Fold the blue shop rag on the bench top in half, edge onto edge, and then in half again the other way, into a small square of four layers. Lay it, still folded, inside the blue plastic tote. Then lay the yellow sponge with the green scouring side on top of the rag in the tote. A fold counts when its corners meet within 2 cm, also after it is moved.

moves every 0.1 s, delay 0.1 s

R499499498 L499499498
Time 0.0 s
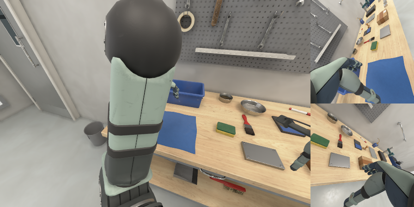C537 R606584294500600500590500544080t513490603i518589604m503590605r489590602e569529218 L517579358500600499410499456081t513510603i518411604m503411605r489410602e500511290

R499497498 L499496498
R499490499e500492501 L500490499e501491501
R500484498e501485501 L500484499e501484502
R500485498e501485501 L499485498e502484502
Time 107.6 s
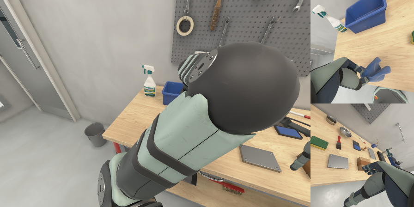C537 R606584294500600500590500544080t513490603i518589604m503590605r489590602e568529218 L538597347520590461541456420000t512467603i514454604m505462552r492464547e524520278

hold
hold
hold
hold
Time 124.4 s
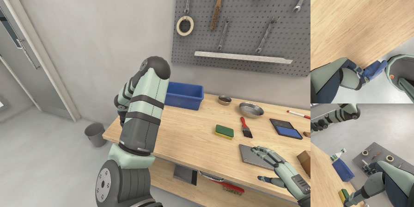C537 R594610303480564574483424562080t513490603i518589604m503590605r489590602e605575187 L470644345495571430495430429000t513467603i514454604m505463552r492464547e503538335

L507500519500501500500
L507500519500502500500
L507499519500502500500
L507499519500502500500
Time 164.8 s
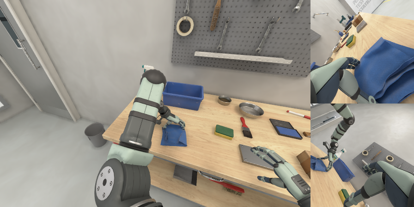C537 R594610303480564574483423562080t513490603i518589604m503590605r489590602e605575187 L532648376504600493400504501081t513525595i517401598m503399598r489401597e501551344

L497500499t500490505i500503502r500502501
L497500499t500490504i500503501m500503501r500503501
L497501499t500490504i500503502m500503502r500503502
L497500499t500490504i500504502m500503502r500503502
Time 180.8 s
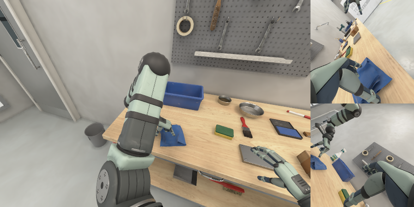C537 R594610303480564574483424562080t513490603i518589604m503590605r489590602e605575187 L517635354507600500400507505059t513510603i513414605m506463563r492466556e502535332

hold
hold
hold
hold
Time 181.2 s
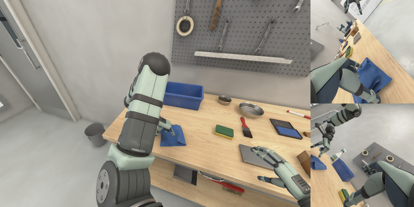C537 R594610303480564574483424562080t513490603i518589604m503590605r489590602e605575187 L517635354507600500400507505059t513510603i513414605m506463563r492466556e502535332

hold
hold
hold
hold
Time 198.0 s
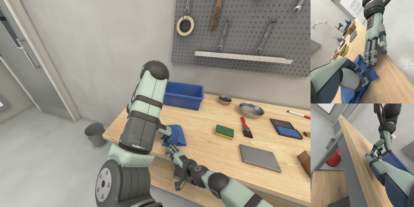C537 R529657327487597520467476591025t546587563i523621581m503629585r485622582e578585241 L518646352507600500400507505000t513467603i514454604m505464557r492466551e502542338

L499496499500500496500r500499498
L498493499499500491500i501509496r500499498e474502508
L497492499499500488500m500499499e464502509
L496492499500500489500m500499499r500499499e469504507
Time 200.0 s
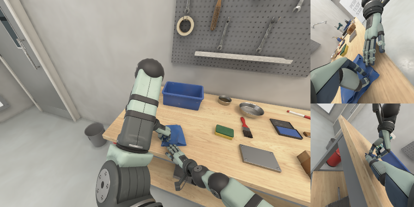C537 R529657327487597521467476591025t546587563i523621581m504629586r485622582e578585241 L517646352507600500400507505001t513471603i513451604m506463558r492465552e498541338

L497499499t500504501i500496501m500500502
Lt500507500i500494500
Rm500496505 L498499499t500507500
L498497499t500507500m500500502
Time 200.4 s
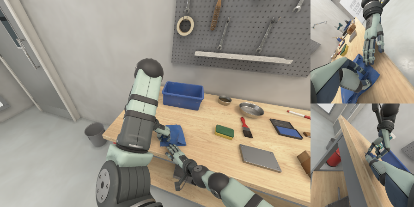C537 R529657327487597521467476591025t546587563i523621581m504629586r485622582e578585241 L516645352507600500400507505011t513477604i513444606m506463561r492466556e498541338

L499495499t500504500
L500495499t500501500
Lt500499500
Lt500498500
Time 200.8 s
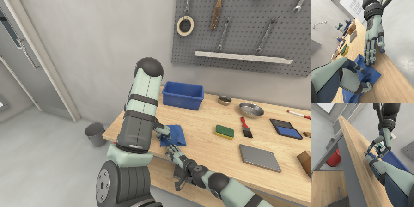C537 R529657327487597521467476591025t546587563i523621581m504629586r485622582e578585241 L516644353507600500400507505017t513482604i513441606m506463562r492466556e498540337

hold
L500500499t500498500i500502500
L501501498500500503500t500497499i500504499
L502503498500499505500t500493499i500508498m500500498r500500498
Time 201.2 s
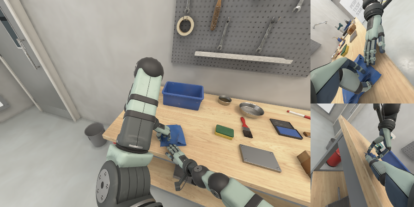C537 R529657327487597521467476591025t546587563i523621581m504629586r485622582e578585241 L516644353506600500400506505015t513480604i513442606m506463562r492466556e498540337

Rm499495504 L503503498500499501500t500498500i500502500m499500500r500499500
L502502498500500498500t500498500i500503500r500500499
Rm499495504 L501501499500500497500t500502501i500498501m500500501r500500501
Lt500498500i500502500
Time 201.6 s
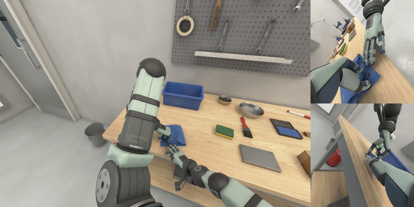C537 R529657327487597520467476591025t546587563i523621581m503629585r485622582e578585241 L517646352505600500400505504009t513476604i513446605m505464562r492466555e500540337

L501499499501499502500t500497500i500502500
L503499499501499506500t500498500
Rm501496505 L503499498500499506500t500493498i501507498m500500499r500500499
L502499498500499505500t501488496i502512496m500500497r500500497
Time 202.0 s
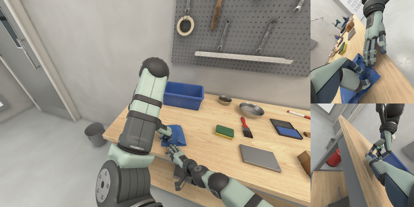C537 R529657327487597520467476591025t546587563i523621581m503629585r485622582e578585241 L518646352501600500400501503006t513474604i513449605m505464562r492466555e502539336

L501499499500499503500t501487496i502512496
L501499499500499501500m500500497
L500499499m500500497r500500498
Rm500495505 Lr500500498
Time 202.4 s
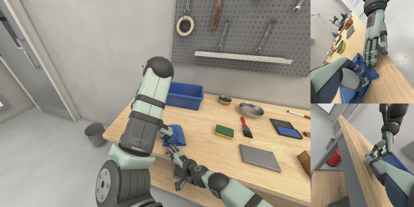C537 R529657327487597520467476591025t546587563i523621581m504629585r485622582e578585241 L518646352497600500400497502000t514468602i514455603m506463559r492466553e505538334

Lt500492497i501508497m500500497r500500498
Lr500500498
Rm500496505 L499498499m500500497r500500498
L498496499500501496500r500500498
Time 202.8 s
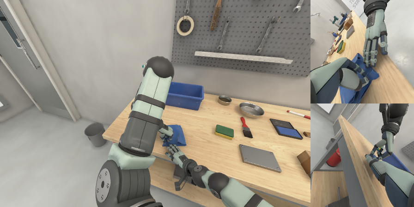C537 R529657327487597521467476591025t546587563i523621581m504629586r485622582e578585241 L518645352497600500400497502000t513468603i514455603m506463556r492466550e505538334

L498493499500502491500r500499498
L497492499500502488500m500499498
L496492500500502489500
L498495499500502493500r500499499
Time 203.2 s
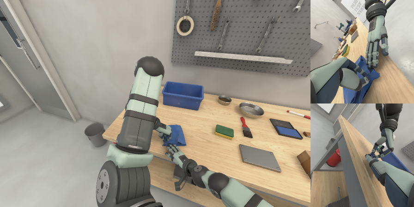C537 R529657327487597521467476591025t546587563i523621581m504629586r485622582e578585241 L518643352510599500401510504000t513467602i514455604m506463553r492465548e498539336

hold
hold
L500499499r500499499
hold
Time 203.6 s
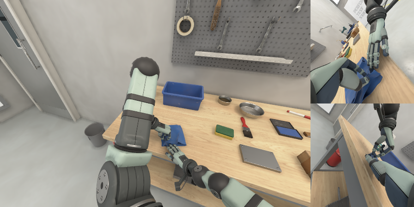C537 R529657327487597520467476591025t546587563i523621581m504629586r485622582e578585241 L518642352514599500401514505000t513467602i514455604m506462553r492464547e495540338

hold
Lt500495499i501505498
L499499499500500499500t500497499i500503499
Rm500495505 L498497499500500495500t500498500i500502500r500500501
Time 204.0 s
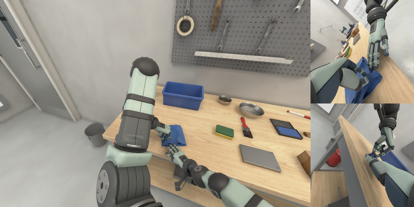C537 R529657327487597520467476591025t546587563i523621581m504629586r485622582e578585241 L518642352514599500401514505000t513467603i514455604m506462553r492464546e495539338

L497495499499500491500t500499500i500501500m500500501
L495494499499500489500t500500501i500501500m500500502r500501502e471508508
Rm499495505 L496494499500500489500m500501503r500501502e467507506
L497496499500500493500m500501503r500501502e479505503
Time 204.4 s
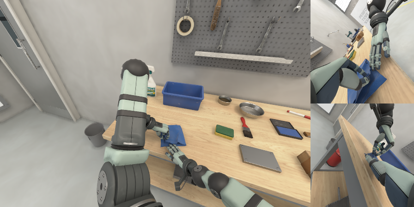C537 R529657327487597520467476591025t546587563i523621581m504629586r485622582e578585241 L517640352527596499404527505000t513468603i514454604m506462554r492464548e487542340

Lr500501502e493503502
Lm500500502r500501502
R500502498 Lm500500502
Lr500500502
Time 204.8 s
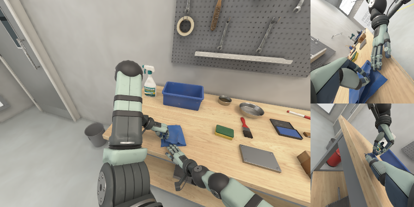C537 R529657327487597520467476591025t546587563i523621581m504629586r485622582e578585241 L517640352531595499405531505000t513468604i514454604m506463556r492465550e482543341

Li500500501
Rm500495505 Lm500500501
L500496498500500498500t500496499i501504499
L501490496500500495500t501491497i502510496m500500499r500500498
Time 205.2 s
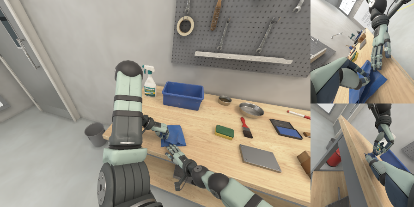C537 R529657327487597521467476591025t546587563i523621581m503629585r485622582e578585241 L517639352531595499405531505000t513468604i514454605m506463558r492465552e482543341

L500487493500500494500t501490497m500500497
L497488490499500494500
Rm500495506 L495492489499500495500r500500498
L494498489i501510496m500500498
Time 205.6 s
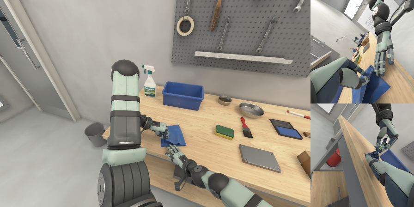C537 R529657327487597521467476591025t546587563i523621581m503629585r485622582e578585241 L516635350539592498408539505000t514467604i514455605m506463556r492465550e479542340

L494503490r500499498
L494506491m500499498
L495508493
L496509496r500499499
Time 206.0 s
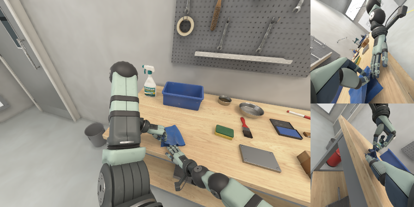C537 R529657327487597521467476591025t546587563i523621581m504629585r485622582e578585241 L514636346540591498409541505000t513467604i514455605m506463554r492464548e477544341

L498509498
L499509499
L500509499
Rm501494505 L499510499
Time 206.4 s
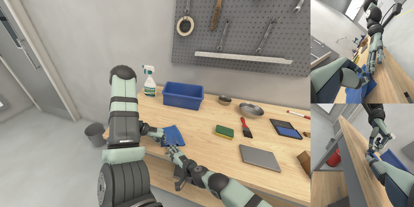C537 R529657327487597521467476591025t546587563i523621581m503629586r485622582e578585241 L514641346540591498409541505000t513467604i514455605m506462553r492464547e476547343

L499508499
hold
hold
Rm500494506
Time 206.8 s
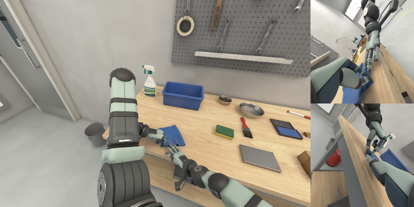C537 R529657327487597521467476591025t546587563i523621581m504628585r485622582e578585240 L514644345540591498409541505000t513467604i514455605m506462553r492464547e475550344

hold
Rm500494507 L499501499
L499503499
Rm500495507 L500505499
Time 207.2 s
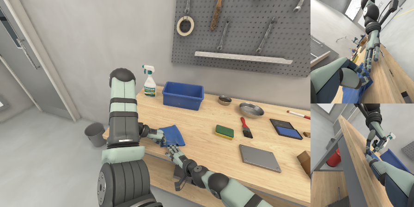C537 R529657327487597521467476591025t546587563i523621581m504629585r485622582e578585241 L513644346540591498409540505000t513467604i514455605m506462553r492464547e475550344

L500506499
L499504499
Rm500494506 L499502499
R500500498m500495505
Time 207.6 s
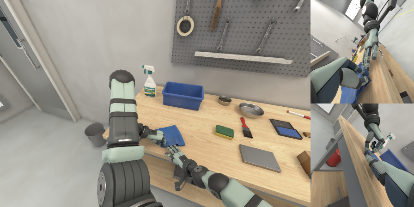C537 R529657327487597521467476591025t546587563i523621581m504629586r485622582e578585241 L513646346541591498409541505000t513466604i514454605m506462553r492464547e474552345

R500496496m500495504
R502494491
R503496486m500497502
R503495486m500500499
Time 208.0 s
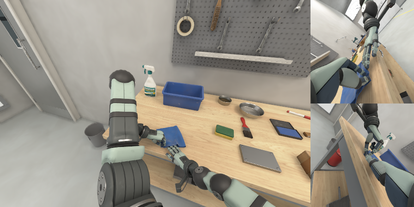C537 R530656324487597520467477592023t546587563i523621581m504624590r485622582e580583240 L514646346541591498409541505000t513466604i514454605m506462553r492464547e474552345

R502490489m500503497
R500487496
R497489506 L499502499
R495493514m500502498
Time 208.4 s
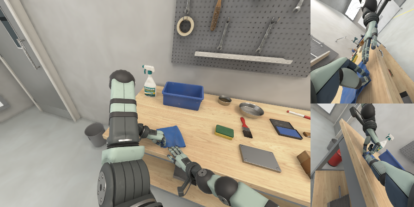C537 R530652322487597520467477592024t546587563i523621581m504627588r485622582e582580237 L513646346541591498409541505000t513466604i514454605m506462553r492464547e474552345

R494497518m500502498
R495499514e490506508
R498500506
hold
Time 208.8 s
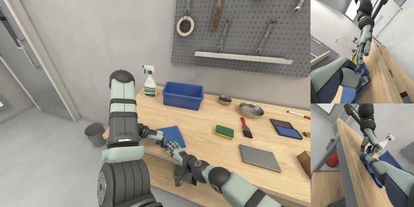C537 R528651328487597519467477592025t546587563i523621581m504628586r485622582e578580241 L514646346541591498409541505000t513466604i514454605m506462553r492464547e474552345

hold
hold
R498505501
R497510503
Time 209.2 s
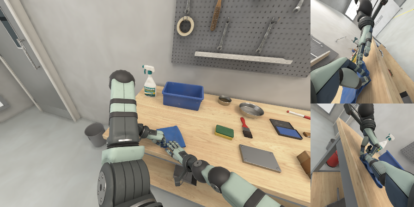C537 R528651328487597520467477592025t546587563i523621581m504629586r485622582e578581241 L513646346541591498409541505000t513466604i514454605m506462553r492464547e474552345

R498510503
R499508502e497511502
R501506500e500514500
R503503499e502511498
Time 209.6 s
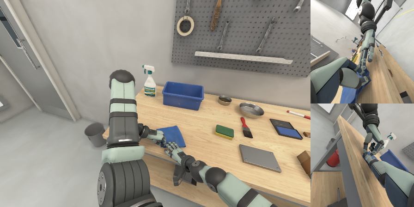C537 R527655330487597519467477592025t546587563i523621581m504629586r485622582e576584243 L514645346541591498409541505000t513466604i514454605m506462553r492464547e474552345

R505502499
R505501500
hold
hold
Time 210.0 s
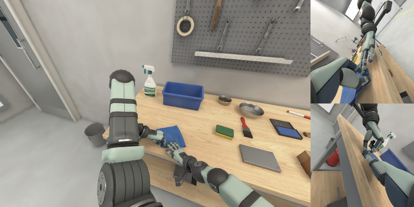C537 R530656330487597519467477592025t546587563i523621581m504629585r485622582e577587242 L513646346541591498409541505000t513466604i514454605m506462553r492464547e474552345

hold
R500501499
R500502499 L499502499500500501500
L500501499501501508500t500495498i501508497m500500501r500501502
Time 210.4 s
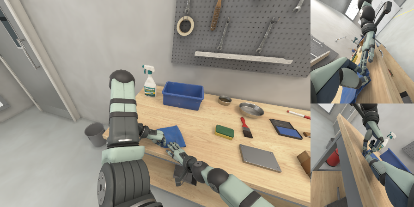C537 R530657330487597520467477592025t546587563i523621581m504629585r485622582e577587242 L513646346541591498409541505000t513466604i514454605m506462553r492464547e474552345

L500499499501501515500t500501500i500501499m500501504r500501504
L499499498501500518500t500505501i500496500m500500506r500503506
Rm500499501r501500500 L498499498502499519500m500501504r500502506
Rm499499502 L496500499502498518500t499508501i499494501r500501504
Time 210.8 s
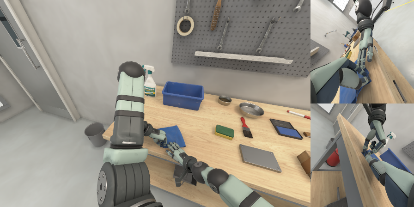C537 R529657330487597520467477591025t546587563i523621581m504629584r485622581e577588241 L513646346520598499402520505000t513467604i514452605m506463558r492466552e483544341

Rr500500501 L494500499501498516500t499508501m499500502r500500503
L493500499501499512500t500504500
Rm499498502 L491501499500500509500t500501500
Rr499500500 L490502499500500508500i500502499m500500502
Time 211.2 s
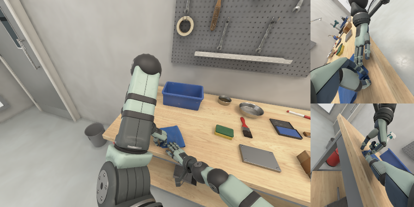C537 R529657330487597520467477591025t546587563i523621581m504630585r486622581e577588242 L510645346499600501400499504008t512474605i512444606m505463560r492466555e496537336

Rm499498502r499501499 L490501499500500507500t500499500i500504499
L492492499i501506499
L496483500i501506499m500500501
Rm498498503 L499477504
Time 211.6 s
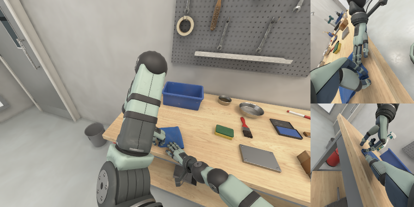C537 R529657330487597520467477591025t546587563i523621581m504630585r485623581e577588241 L507643346491600500400491504006t512474605i513447606m505463561r492466556e500534332

Rm498497503 L500477510500499498500i500501500
L501482521500497496500i500499500
L501488530500497494500
L501492534500497494500
